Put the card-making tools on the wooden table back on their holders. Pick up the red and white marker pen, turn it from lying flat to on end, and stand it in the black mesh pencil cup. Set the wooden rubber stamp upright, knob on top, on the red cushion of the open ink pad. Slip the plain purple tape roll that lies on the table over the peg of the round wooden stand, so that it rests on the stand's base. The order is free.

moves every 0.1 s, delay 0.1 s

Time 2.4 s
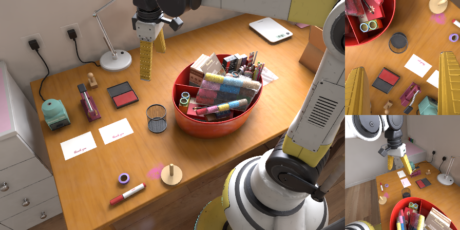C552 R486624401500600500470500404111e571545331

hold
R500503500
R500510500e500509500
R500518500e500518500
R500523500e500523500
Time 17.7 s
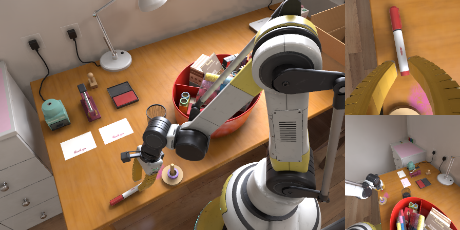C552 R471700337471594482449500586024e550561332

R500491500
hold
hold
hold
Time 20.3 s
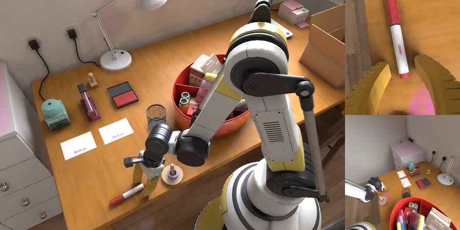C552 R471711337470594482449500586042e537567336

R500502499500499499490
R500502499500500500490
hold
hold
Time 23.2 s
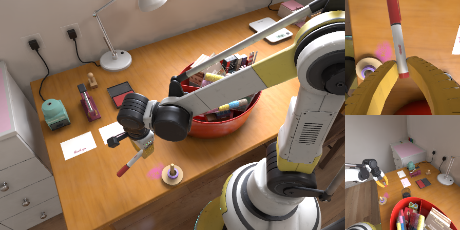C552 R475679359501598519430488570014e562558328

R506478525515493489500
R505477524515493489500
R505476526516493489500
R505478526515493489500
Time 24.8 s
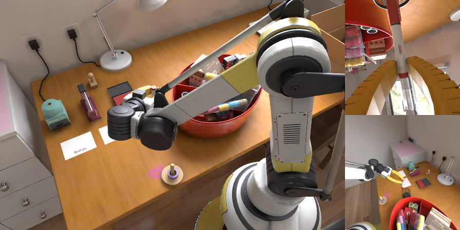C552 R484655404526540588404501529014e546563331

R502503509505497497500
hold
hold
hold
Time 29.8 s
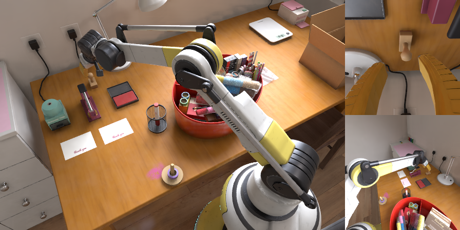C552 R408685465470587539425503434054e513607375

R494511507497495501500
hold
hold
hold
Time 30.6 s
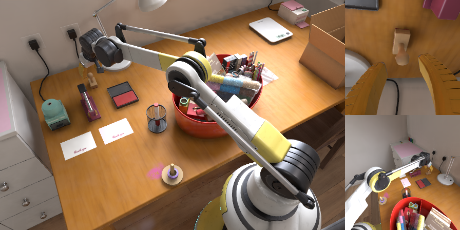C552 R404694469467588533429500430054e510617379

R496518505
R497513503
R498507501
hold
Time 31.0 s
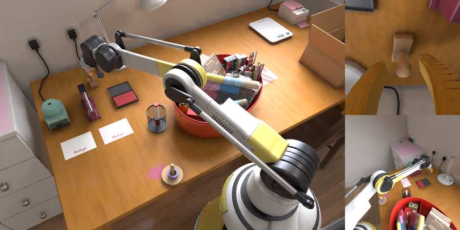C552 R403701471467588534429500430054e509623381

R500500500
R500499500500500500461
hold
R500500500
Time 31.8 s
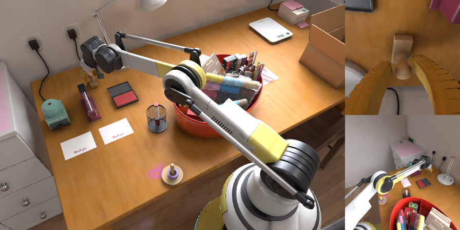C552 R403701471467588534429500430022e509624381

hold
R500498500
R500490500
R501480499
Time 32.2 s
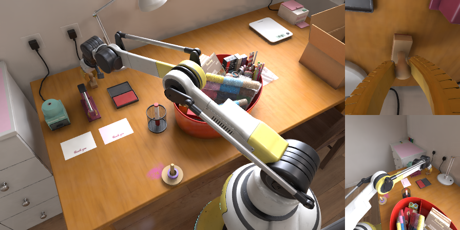C552 R403700471467588533429500430022e509623381

R501476499
R501477500
R500487500
R500495500
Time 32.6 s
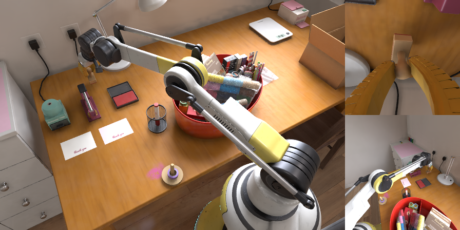C552 R403691471467588533429500430022e510619380

hold
hold
R504500498500495500500
R509500495500490500500
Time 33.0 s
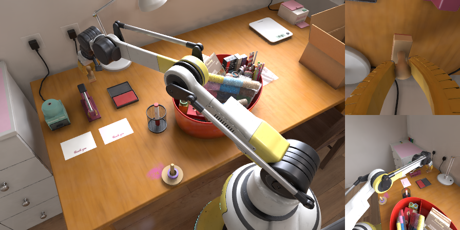C552 R403691471467588533430500429022e511617380

R514499492500485500500
R516499490500482499500
R517499489499480499500
R516499489499481499500
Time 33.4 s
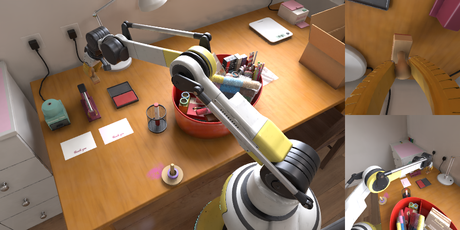C552 R409690467460588526448501415022e517607380

R517499489499481499500
R518500490499481499500
R517500490499480500500
R517500489499480500500
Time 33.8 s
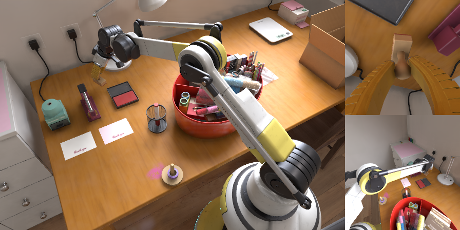C552 R416690462455588513474501403022e522601380

R518498488499480499500
R518498489500481499500
R518499489500480499500
R518500488499480500500
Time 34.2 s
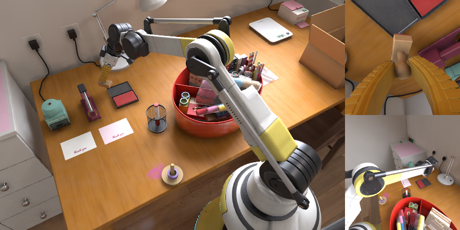C552 R424690457453588500503502400022e526598381

R518500488499481499500
R518499488499481499500
R518498488500480499500
R518499489500481499500
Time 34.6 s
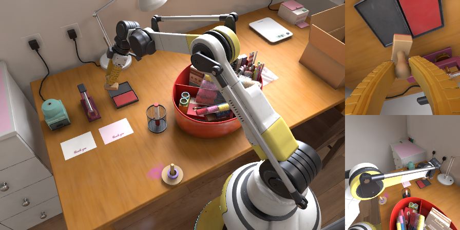C552 R432689452456589486532501405022e529596382

R518499490499481499500
R518500490499480499500
R519500490499480500500
R518499490500482500500
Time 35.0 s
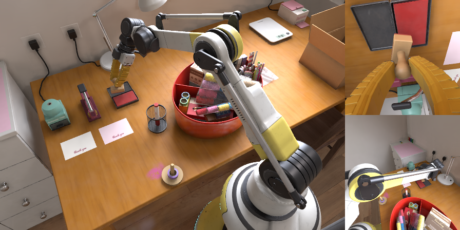C552 R440689447462589474558501419022e530596384

R515499492500485499500
R510500494500489499500
R505500497499494499500
hold
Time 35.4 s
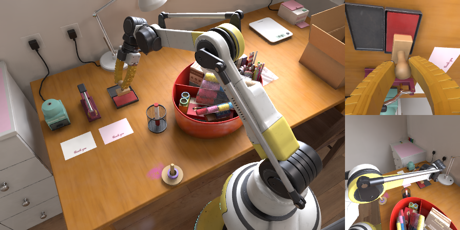C552 R445689444468589467573501431022e531596384

hold
R499507499501500500500
R499514499502500499500
R499517499502500499500
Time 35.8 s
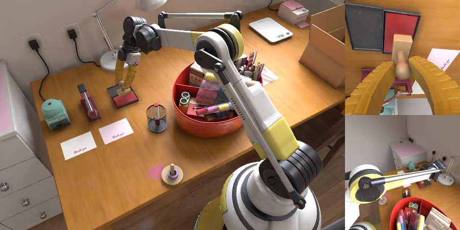C552 R445691444469589467573501432022e530597384

R500515500
R500512500
R500509501
R500505500
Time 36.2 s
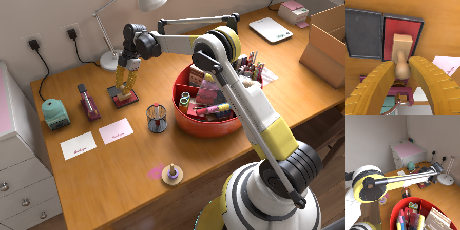C552 R445697443470590469573501432022e529599385

hold
hold
hold
R500501500500500500531
hold
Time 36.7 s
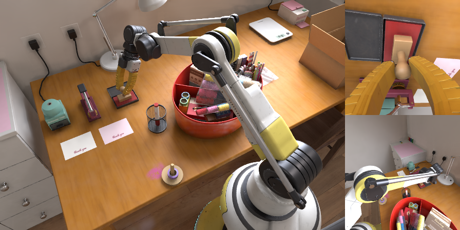C552 R445698443470590469573501432022e529599385

hold
hold
hold
hold
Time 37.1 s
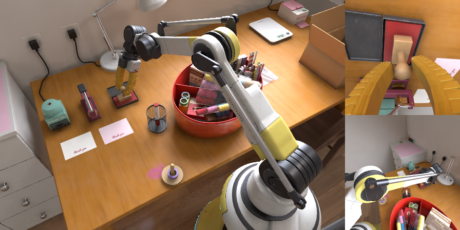C552 R445698443470590469573501432052e529599385

hold
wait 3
R499490500
R499478500500500500540
R500467500500500500540
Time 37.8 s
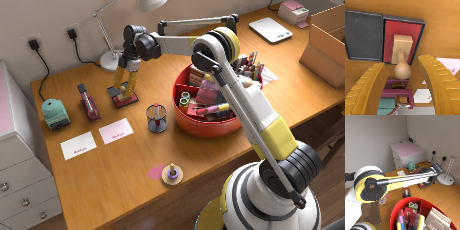C552 R445695444470590469573501432053e530598384

R501462500500500500540
R503460501500500500540
R504461502500500501533
R503470502
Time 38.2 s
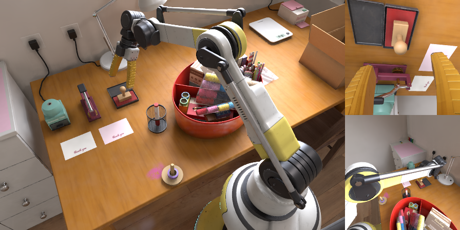C552 R446678444470590469573501432093e533591381

R502480502
R500490501
hold
hold
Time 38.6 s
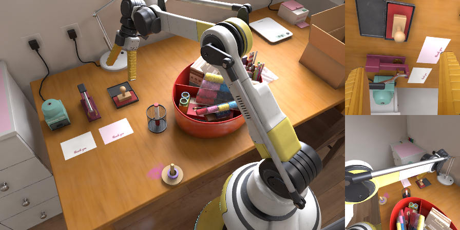C552 R446671444469590469573501432111e534590380

hold
hold
hold
hold
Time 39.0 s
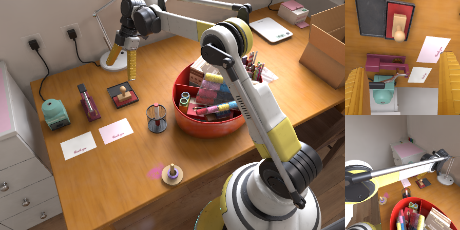C552 R446671444469590469573501432111e534590380

hold
hold
hold
hold
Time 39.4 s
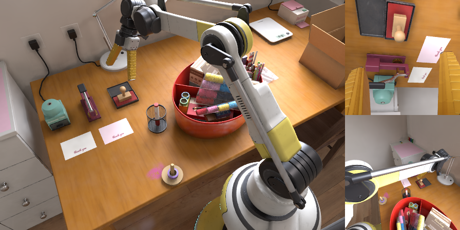C552 R446671444469590469573501432111e534590380

done
